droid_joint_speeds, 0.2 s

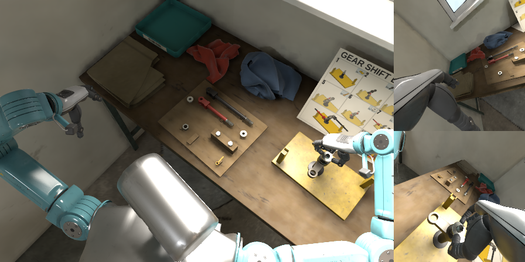R joints 109 78 -69 89 115 -92 -41, 497 -421 943, -11 -5 -99, 51 86 -10, 16, tips 16 25 106, 18 68 107, 6 45 64. L joints 158 61 -71 115 110 -115 59, 378 278 1161, 0 0 -100, -100 0 0, 96, tips 15 12 123, 21 -106 124, 4 -106 125. Torso joints 133. Base. Camera 76 -144 1830, 43 16 -89, 24 -97 -5

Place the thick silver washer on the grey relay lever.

[-0.05, 0.03, -0.02, 0.03, 0.00, 0.06, -0.03, 0.87, 0.000, 0.000, 0.000, 0.000, 0.000, 0.000, 0.000, 0.000, 0.000, 0.00, 0.00, 0.00, 0.00, 0.00, 0.00, 0.00, 0.00, 0.000, 0.000, 0.000, 0.000, 0.000, 0.000, 0.000, 0.000, 0.000, 0.000, 0.000, 0.000, 0.00]
